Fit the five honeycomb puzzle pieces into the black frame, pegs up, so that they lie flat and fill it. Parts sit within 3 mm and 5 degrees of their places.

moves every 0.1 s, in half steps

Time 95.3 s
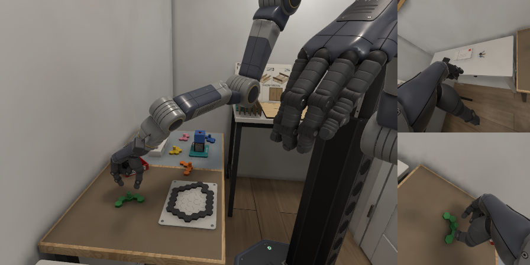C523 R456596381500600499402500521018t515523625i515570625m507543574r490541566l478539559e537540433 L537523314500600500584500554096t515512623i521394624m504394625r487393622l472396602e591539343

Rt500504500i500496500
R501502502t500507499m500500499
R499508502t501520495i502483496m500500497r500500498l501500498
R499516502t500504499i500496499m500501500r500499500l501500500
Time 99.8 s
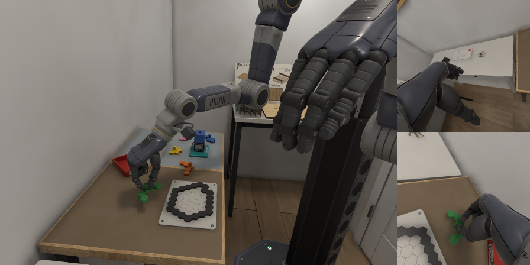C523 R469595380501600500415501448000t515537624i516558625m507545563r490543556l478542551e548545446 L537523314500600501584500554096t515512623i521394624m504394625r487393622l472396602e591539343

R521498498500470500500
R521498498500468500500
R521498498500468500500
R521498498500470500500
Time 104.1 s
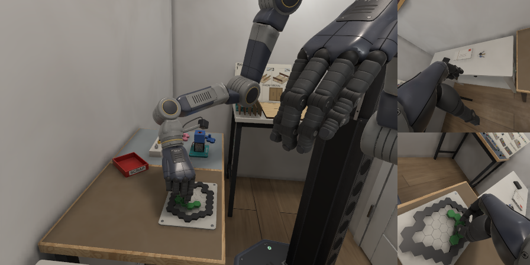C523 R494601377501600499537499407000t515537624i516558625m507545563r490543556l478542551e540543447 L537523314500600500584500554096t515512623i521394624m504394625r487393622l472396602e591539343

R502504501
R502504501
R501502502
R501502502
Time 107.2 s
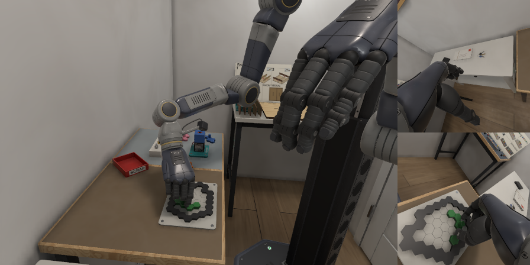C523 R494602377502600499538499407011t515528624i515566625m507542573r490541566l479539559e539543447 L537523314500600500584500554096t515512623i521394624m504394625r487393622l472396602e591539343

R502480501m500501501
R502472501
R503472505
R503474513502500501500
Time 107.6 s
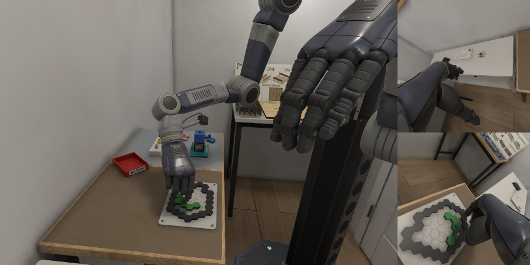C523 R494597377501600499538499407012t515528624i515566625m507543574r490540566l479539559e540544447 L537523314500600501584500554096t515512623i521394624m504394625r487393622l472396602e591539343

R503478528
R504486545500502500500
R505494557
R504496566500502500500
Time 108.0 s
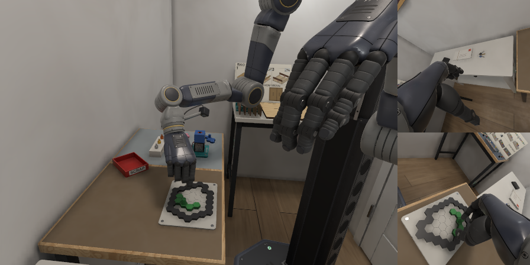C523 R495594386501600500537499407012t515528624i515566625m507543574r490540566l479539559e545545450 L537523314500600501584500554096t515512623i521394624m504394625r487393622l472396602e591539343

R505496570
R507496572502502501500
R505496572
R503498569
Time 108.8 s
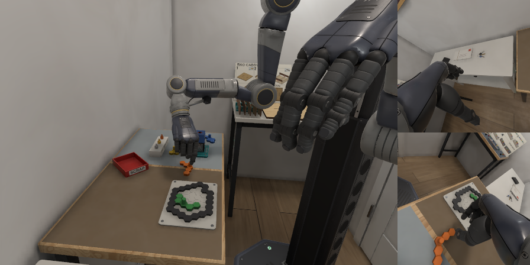C523 R496593417500600500535500406012t515528624i515566625m507543574r490540566l479539559e557547453 L537523314500600501584500554096t515512623i521394624m504394625r487393622l472396602e591539343

R505506555
R505514541
R503518526
R501518511502500501500
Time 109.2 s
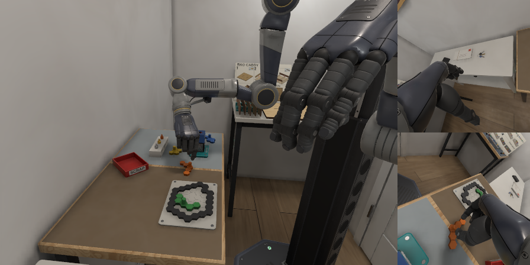C523 R496596427500600500534500406012t515528624i515566625m507543574r490540566l479539559e559547453 L537523314500600500584500554096t515512623i521394624m504394625r487393622l472396602e591539343

R501512502
hold
hold
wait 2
R500500500
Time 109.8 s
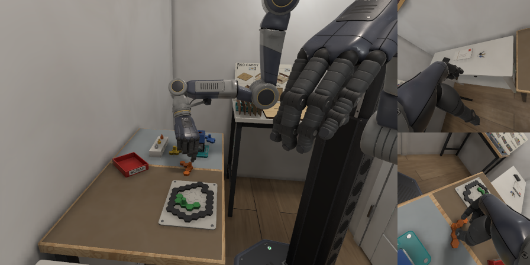C523 R496598427500600501534501406012t515528624i515566625m507543574r490540566l479539559e559547453 L537523314500600500584500554096t515512623i521394624m504394625r487393622l472396602e591539343

R501500498
hold
hold
hold
R502506501
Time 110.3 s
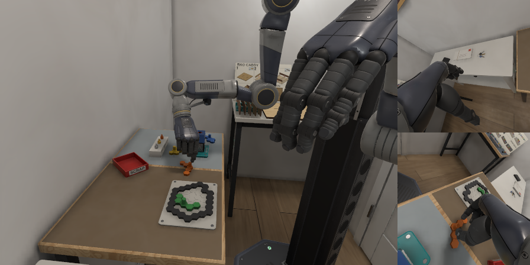C523 R496598427500600501534501406012t515528624i515566625m507543574r490540566l479539559e559547453 L537523314500600500584500554096t515512623i521394624m504394625r487393622l472396602e591539343

R502514501
R501520502
R499520502
R500516500
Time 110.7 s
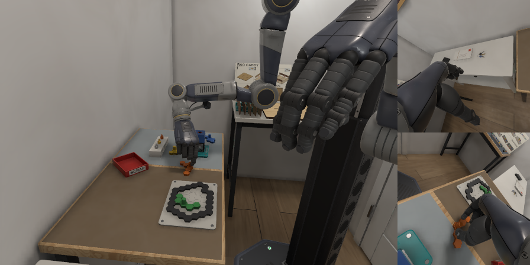C523 R496602427500600501534501406012t515528624i515566625m507543574r490540566l479539559e559547453 L537523314500600500584500554096t515512623i521394624m504394625r487393622l472396602e591539343

R502510501
R502504501
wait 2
Rt500503500i500497500
Rt500504500i500496500
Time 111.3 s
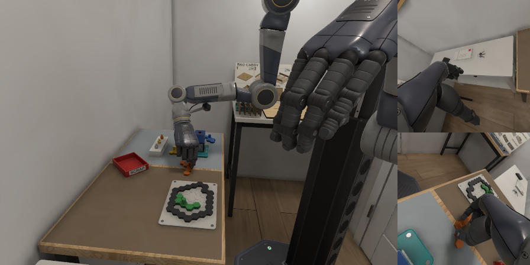C523 R496603427500600501534501406011t515528624i515566625m507543574r490540566l479539559e559547453 L537523314500600500584500554096t515512623i521394624m504394625r487393622l472396602e591539343

hold
Rt500503500i500496500
Rt500503500i500496500
Ri500496500
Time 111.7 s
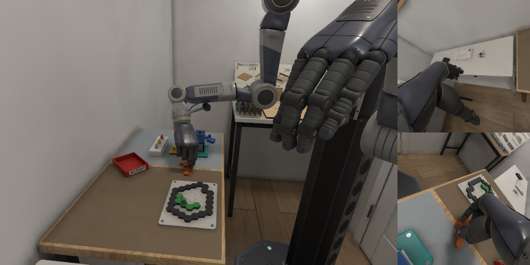C523 R496603427500600501534501406004t515533624i515561625m507543574r490540566l479539559e559547453 L537523314500600500584500554096t515512623i521394624m504394625r487393622l472396602e591539343

Rt500503500i500496500
Rt500503500i500496500
Rt500503500i501495500
Rt500502499i500497499
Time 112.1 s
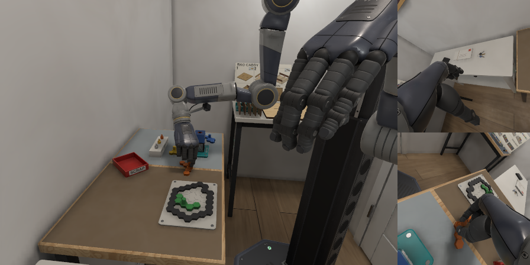C523 R496603427500600501534501406001t515535624i516558626m507543574r490540566l479539559e559547453 L537523314500600500584500554096t515512623i521394624m504394625r487393622l472396602e591539343

Rt501506498i501493497m500500498r500500498l500501499
Rt501510497i502491496m500500497r500500497l501500497
Rt501510497m500500497
Rt501511497i501491497m500500497r500500497l501501497
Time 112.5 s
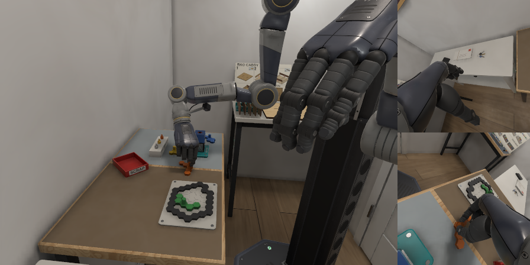C523 R496603427500600501534501406000t515535624i517557625m507544571r490540563l479539557e559547453 L537523314500600500584500554096t515512623i521394624m504394625r487393622l472396602e591539343

Rm500500497r500500497l501500497
Ri501490497m500500497
Rm500500497r500500497l500500498
Ri502489496m500500497l500500498
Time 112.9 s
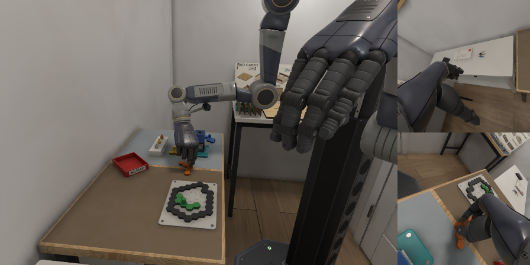C523 R496603427500600501534501406000t515536624i516557625m507544568r490540560l479539554e559547453 L537523314500600500584500554096t515512623i521394624m504394625r487393622l472396602e591539343

Rt502511496m500500497r500501497
Rm500500497l500501498
Rt502512496
Ri502489496m500501498r499501499
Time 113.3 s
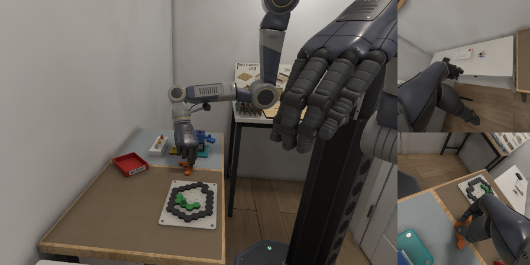C523 R496603427500600501534501406000t515536624i516557625m507544564r490541557l479540552e559547453 L537523314500600500584500554096t515512623i521394624m504394625r487393622l472396602e591539343

Rr499501499l500501499
Rt502513496i502488496
R502492501r500501499
R502486501i501488495l500501500
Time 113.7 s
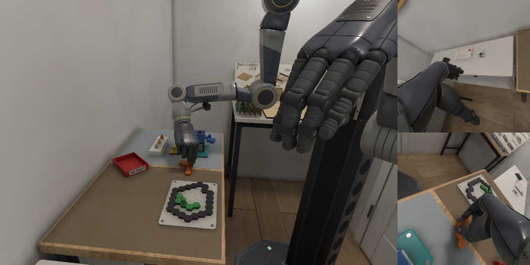C523 R496602427500600501534501406000t515536624i517557625m507545563r490542556l478541551e559547453 L537523314500600500584500554096t515512623i521394624m504394625r487393622l472396602e591539343

R502478501i501487495r500501499
R502472501
R502470499500502500500
R502472494500506500500
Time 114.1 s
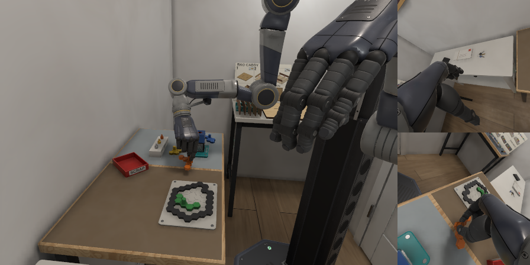C523 R496597427500600501533501406000t515536624i516557625m507545563r490543556l478542551e559547453 L537523314500600500584500554096t515512623i521394624m504394625r487393622l472396602e591539343

R502480486501514498500
R502488480500520500500
R503492474500528500500
R502494469500532500500
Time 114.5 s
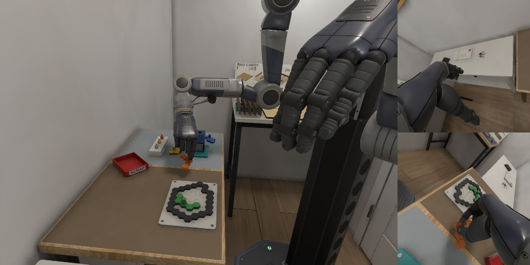C523 R496594421501600501515501401000t515536624i516557625m507545563r490543556l478542551e563547452 L537523314500600500584500554096t515512623i521394624m504394625r487393622l472396602e591539343

R502496465500534500500
R501498467499534502500
R501498467499534502500
R501496467500534500500
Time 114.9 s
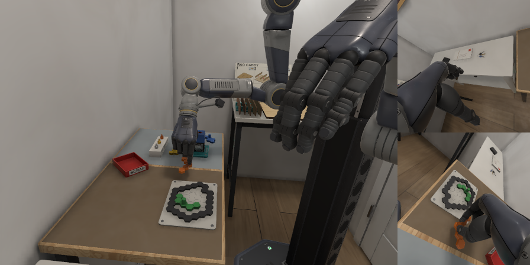C523 R496594413501600501489501401000t515536624i516557625m507545563r490543556l478542551e569547452 L537523314500600500584500554096t515512623i521394624m504394625r487393622l472396602e591539343

R503496468500534500500
R503498468499534502500
R503498468499534502500
R501498467500534500500
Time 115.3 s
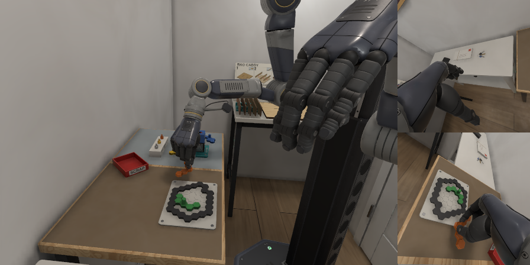C523 R497593406501600501463501407000t515536624i516557625m507545563r490543556l478542551e575546453 L537523314500600500584500554096t515512623i521394624m504394625r487393622l472396602e591539343

R501498467500534500500
R503498468499534502500
R503498466499534502500
R501496467500534500500t503513496
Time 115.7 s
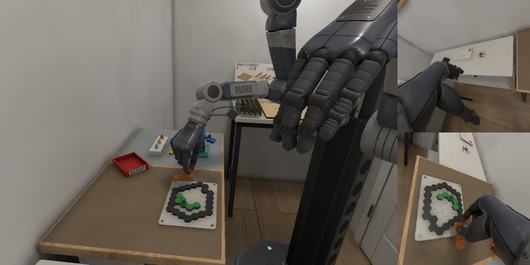C523 R497593398501600501440501420000t515536624i516557625m507545563r490543556l478542551e578545454 L537523314500600500584500554096t515512623i521394624m504394625r487393622l472396602e591539343

R501496467500534500500
R501496467499534502500
R503498466500534500500
R503498466500534500500
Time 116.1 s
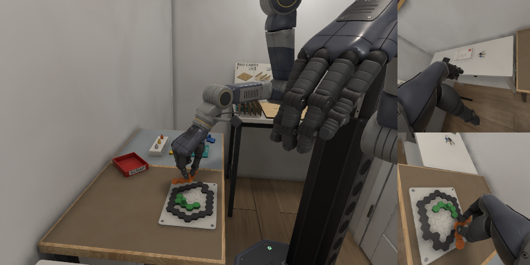C523 R497593390502600501422502438000t515536624i516557625m507545563r490543556l478542551e577545455 L537523314500600500584500554096t515512623i521394624m504394625r487393622l472396602e591539343

R501498467499534502500
R501498467499534502500
R503496468500534500500
R503496468500534500500
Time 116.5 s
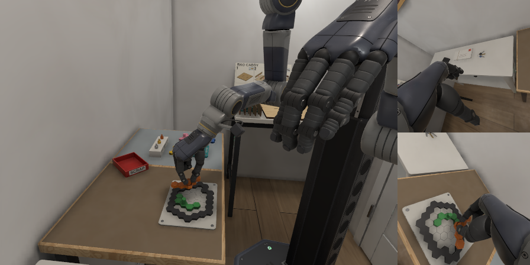C523 R497592382501600501408501460000t515536624i516557625m507545563r490543556l478542551e569546456 L537523314500600500584500554096t515512623i521394624m504394625r487393622l472396602e591539343

R501498467500536500500
R501498467498536499500
R500496469498534499500e416496482
R503498468500534500500e414490474
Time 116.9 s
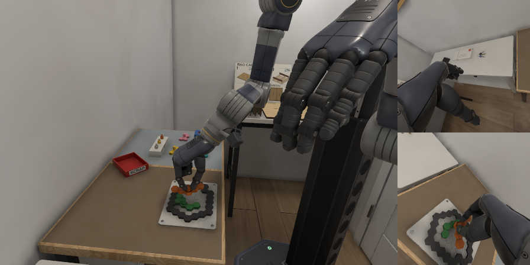C523 R497592375501600500401501486000t515536624i516557625m507545563r490543556l478542551e553546453 L537523314500600500584500554096t515512623i521394624m504394625r487393622l472396602e591539343

R500498469500534500500
R503496468500532500500
R503500476500528500500
R501506482498520499500
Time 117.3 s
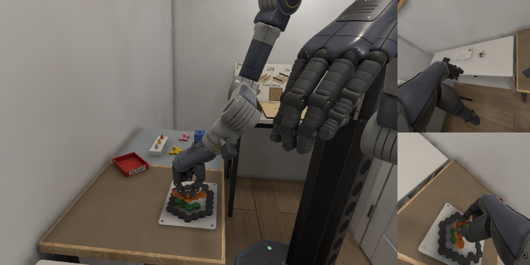C523 R497592368500600500400500508000t515536624i516557625m507545563r490543556l478542551e540543445 L537523313500600500584500554096t515512623i521394624m504394625r487393622l472396602e591539343

R501516490499512498500
R501522498
R502524501
R501524502
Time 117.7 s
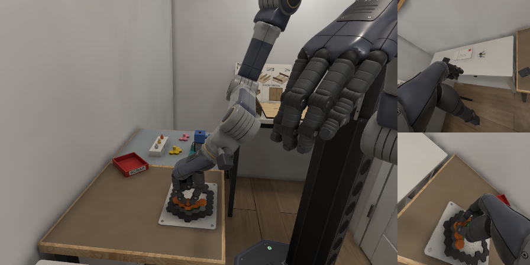C523 R497597367501600500401501512000t515536624i516557625m507545563r490543556l478542551e538542442 L537523314500600500584500554096t515512623i521394624m504394625r487393622l472396602e591539343

R501520502
R502512501
R501506502
hold
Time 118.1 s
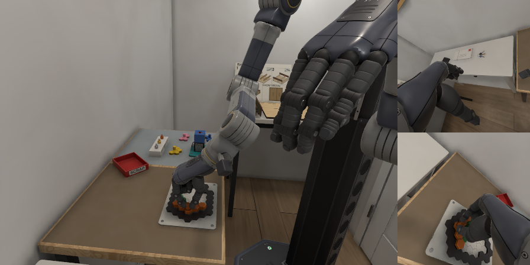C523 R497600367501600500401501512000t515536624i516557625m507545563r490543556l478542551e538543442 L537523314500600501584500554096t515512623i521394624m504394625r487393622l472396602e591539343

hold
hold
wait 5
R504500501500498500500
hold
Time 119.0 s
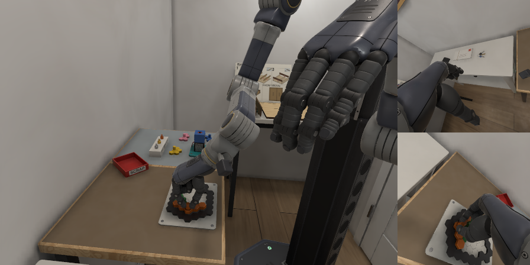C523 R498600367501600500401501511000t515536624i516557625m507545563r490543556l478542551e539543442 L537523314500600501584500554096t515512623i521394624m504394625r487393622l472396602e591539343

hold
R501500502
hold
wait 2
R502500501499498502500
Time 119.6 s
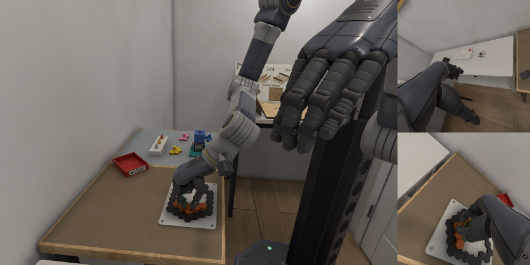C523 R498600367501600500401501511000t515536624i516557625m507545563r490543556l478542551e539543442 L537523314500600501584500554096t515512623i521394624m504394625r487393622l472396602e591539343

hold
R501500502500498500500
hold
R501502502
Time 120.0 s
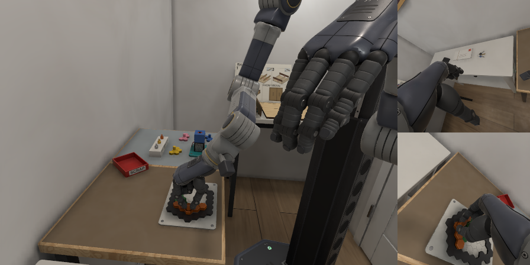C523 R498601367501600500400501509000t516536624i516557625m507545563r490543556l478542551e539543443 L537523314500600501584500554096t515512623i521394624m504394625r487393622l472396602e591539343

hold
R501502502
R499502502
R499504502
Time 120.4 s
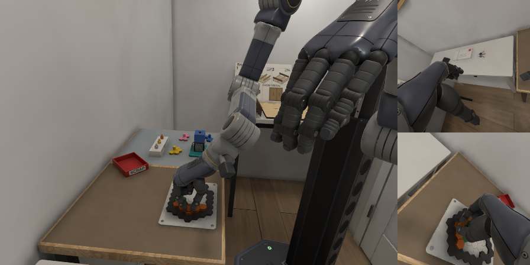C523 R498601367501600500400501509000t516536624i516556625m507545563r490543556l478542551e539543442 L537523314500600501584500554096t515512623i521394624m504394625r487393622l472396602e591539343

hold
R501502502
R501502502t501514495i502489496
R499504502
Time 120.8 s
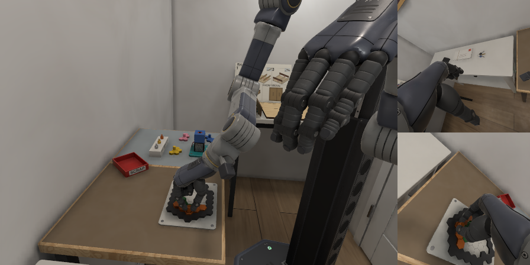C523 R498602367501600500400501509000t516535624i516556625m507545563r490543556l478542551e539543442 L537523314500600501584500554096t515512623i521394624m504394625r487393622l472396602e591539343

hold
R501498502
hold
hold
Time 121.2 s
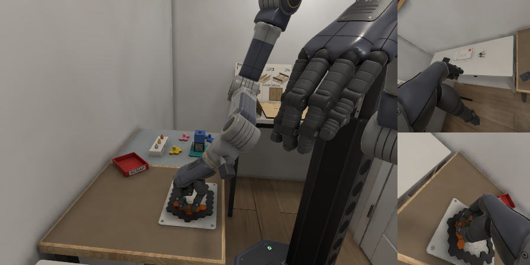C523 R498602367501600500400501509000t516535624i516556625m507545563r490543556l478542551e539543442 L537523314500600501584500554096t515512623i521394624m504394625r487393622l472396602e591539343

hold
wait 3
R499498502
R499498502498498499500
R499496502495498496500
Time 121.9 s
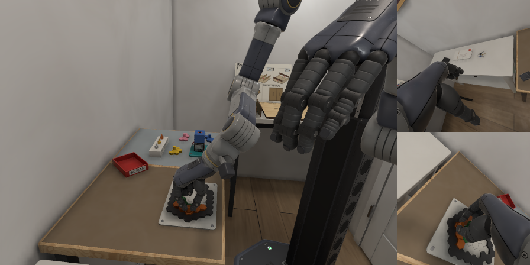C523 R498602367501600500400501509000t516535624i516556625m507545563r490543556l478542551e539543443 L537523314500600501584500554096t515512623i521394624m504394625r487393622l472396602e591539343

R499496504491500495500
R499498504491500495500
R501500504493500496500
R499500502494500498500
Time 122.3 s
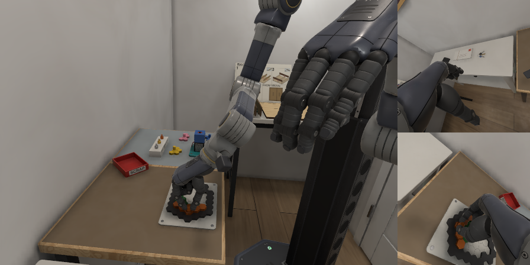C523 R498601367505600494400505508000t516535624i516556625m507545563r490543556l478542551e541544445 L537523314500600501584500554096t515512623i521394624m504394625r487393622l472396602e591539343

R499500502
hold
hold
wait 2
R502498501
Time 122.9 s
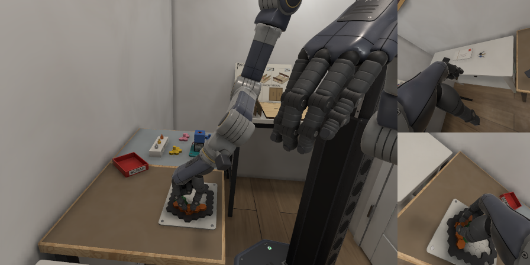C523 R498601367505600493400505508000t516535624i516556625m507545563r490543556l478542551e542544446 L537523314500600501584500554096t515512623i521394624m504394625r487393622l472396602e591539343

hold
R502500501
hold
R502500499
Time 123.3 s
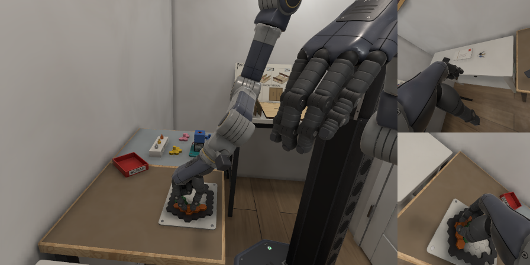C523 R498602367505600493400505508000t515536624i516556625m507545563r490543556l478542551e542544445 L537523314500600501584500554096t515512623i521394624m504394625r487393622l472396602e591539343

R502502499
R502502501
hold
hold
hold
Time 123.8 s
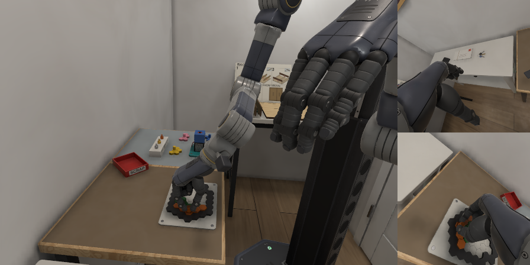C523 R498602367505600493400505508000t515536624i516557625m507545563r490543556l478542551e542544445 L537523314500600501584500554096t515512623i521394624m504394625r487393622l472396602e591539343

R501500502
hold
R501500502
R501502502
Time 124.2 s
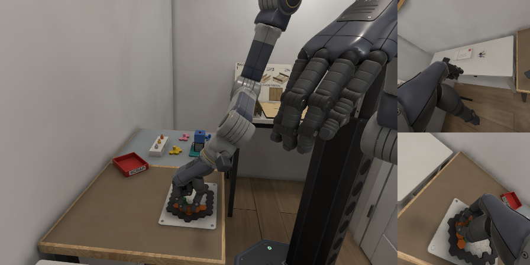C523 R498602367505600493400505508000t515536624i516556625m507545563r490543556l478542551e542544445 L537523314500600501584500554096t515512623i521394624m504394625r487393622l472396602e591539343

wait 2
Rt501510497i501492497
Rt500503499i500498499
Rt500499500i500501500
Rt500498500i500502500
Rt500497500i500503500
